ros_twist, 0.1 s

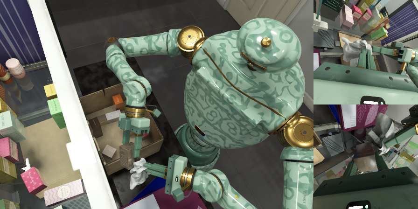R 474 -83 424, 56 57 -60, -15 78 60, 49. L 469 -1 439, 45 -81 -37, -58 -58 57, 3. Base. Camera 633 102 1171, -40 -31 -86, -74 66 11

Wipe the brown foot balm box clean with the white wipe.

right_twist: {linear: {x: 0.000, y: 0.000, z: 0.000}, angular: {x: 0.00, y: 0.00, z: 0.00}}
right_gripper: {position: 0.038}
left_twist: {linear: {x: 0.000, y: 0.000, z: 0.000}, angular: {x: 0.00, y: 0.00, z: 0.00}}
left_gripper: {position: 0.005}
cmd_vel: {linear: {x: 0.000, y: 0.000}, angular: {z: 0.00}}
